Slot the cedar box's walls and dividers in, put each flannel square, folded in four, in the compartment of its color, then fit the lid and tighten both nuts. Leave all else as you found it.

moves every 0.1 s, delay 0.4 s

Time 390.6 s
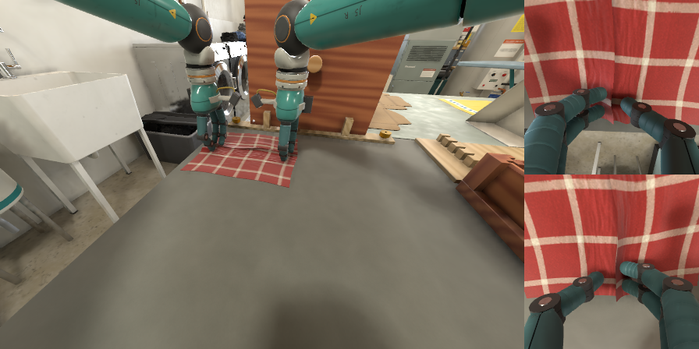C538 R515554345500600502527498596017t500484646i512517647m488518647e557482284 L469554357500600501473501404014t500518646i512488647m488486647e430473296 E505538

Rt500506499m500494499 Li500506500m500507499
Rt500506500m500494500 Li500506499m500502499
Rm500495500 Lt500495499i500503499m500503499
Rt500505500m500499500 Lt500491497i500505497m500505498
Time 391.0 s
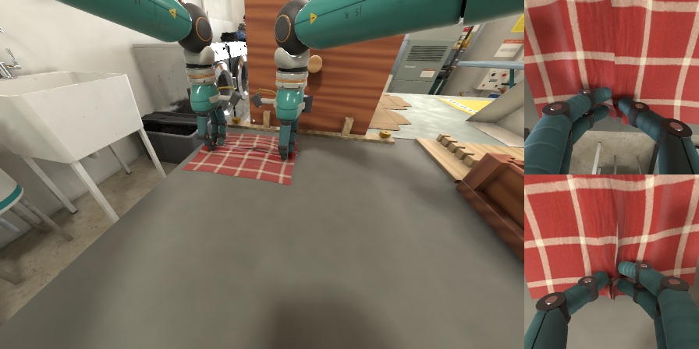C538 R515554345500600502527498596008t500489646i512516647m488512647e558482284 L469554358500600501473501404008t500518646i512493647m488491648e430473297 E505538

R500503500t500504498i500497499m500496498 Lt500487495i500508496m500508496
Rt500508496i500493498m500492497 Lt500489496i500509496m500508497
Rt500511494i500491497m500489496 Lm500506497
Rt500512494i500491497m500489496
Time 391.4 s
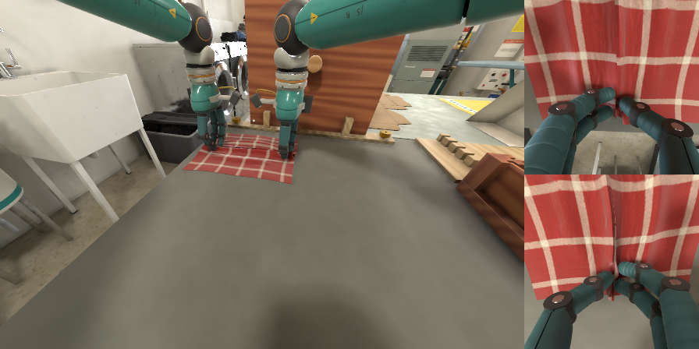C538 R515554344500600502526498596002t500494646i512515647m488509648e558482284 L469554357501600501473501404004t500516646i512496647m488495646e430473296 E505538

hold
hold
hold
R500501499t500513493m500488495 L499500499t500491496i500508496m500507497
